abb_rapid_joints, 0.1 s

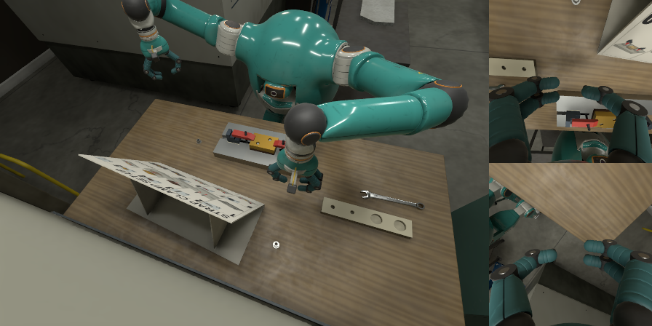R joints 129 114 -71 124 121 -107 83, 338 -369 164, 0 0 -100, 77 -64 0, 36, tips 0 -27 129, 12 26 131, -12 25 131. L joints 129 74 -80 94 -70 99 -29, 523 231 130, -1 0 -100, 20 -98 0, 30, tips 0 24 130, 12 -23 131, -12 -23 131. Torso joints 378. Base. Camera 793 299 660, -42 -34 -84, -51 86 -9
T_ROB_R: MoveAbsJ [129.1,114.2,-70.9,123.7,120.6,-107.2,83.4], vmax, fine, tool0;
T_ROB_R: g_MoveTo 35.8;
T_ROB_R: Set_thumb [0.0,-27.2,129.4];
T_ROB_R: Set_index [11.5,26.0,130.5];
T_ROB_R: Set_middle [-11.5,25.5,130.8];
T_ROB_L: MoveAbsJ [128.5,74.0,-79.8,93.9,-69.9,98.8,-28.9], vmax, fine, tool0;
T_ROB_L: g_MoveTo 29.6;
T_ROB_L: Set_thumb [0.0,23.9,129.8];
T_ROB_L: Set_index [11.5,-22.8,131.0];
T_ROB_L: Set_middle [-11.5,-22.8,131.2];
Set_torso [377.7];
Set_base [0.0,0.0,0.0];

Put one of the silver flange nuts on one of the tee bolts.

T_ROB_R: MoveAbsJ [129.1,114.2,-71.0,123.7,120.6,-107.2,83.3], vmax, fine, tool0;
T_ROB_R: g_MoveTo 35.7;
T_ROB_R: Set_thumb [0.0,-28.0,129.7];
T_ROB_R: Set_index [11.5,25.5,130.3];
T_ROB_R: Set_middle [-11.5,26.1,130.5];
T_ROB_L: MoveAbsJ [128.6,70.6,-81.3,85.8,-71.5,99.1,-17.9], vmax, fine, tool0;
T_ROB_L: g_MoveTo 29.8;
T_ROB_L: Set_thumb [0.0,24.2,129.5];
T_ROB_L: Set_index [11.5,-23.3,131.3];
T_ROB_L: Set_middle [-11.5,-22.7,130.5];
Set_base [0.0,0.1,0.0];
